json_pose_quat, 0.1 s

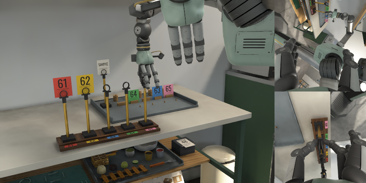R 470 -190 220, -3 5 -100, -66 75 6, 11, tips 0 -15 145, 23 82 143, 0 14 147, -23 82 143. L 206 367 495, 11 -88 -47, 24 -44 87, 126, tips 0 76 145, 23 -74 147, 0 -74 147, -23 -74 147. Base. Camera 101 1000 527, 31 -91 -27, -95 -31 -3
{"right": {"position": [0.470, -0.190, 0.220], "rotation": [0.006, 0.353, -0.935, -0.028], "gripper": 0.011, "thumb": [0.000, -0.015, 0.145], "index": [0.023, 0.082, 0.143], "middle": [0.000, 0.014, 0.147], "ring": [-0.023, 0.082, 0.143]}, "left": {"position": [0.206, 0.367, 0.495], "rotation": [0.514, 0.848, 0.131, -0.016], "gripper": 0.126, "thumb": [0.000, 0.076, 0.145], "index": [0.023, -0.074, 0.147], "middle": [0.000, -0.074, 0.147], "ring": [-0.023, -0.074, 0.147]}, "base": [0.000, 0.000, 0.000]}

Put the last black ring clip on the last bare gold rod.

{"right": {"position": [0.470, -0.191, 0.216], "gripper": 0.000, "thumb": [0.000, -0.009, 0.143], "middle": [0.000, 0.004, 0.143]}}
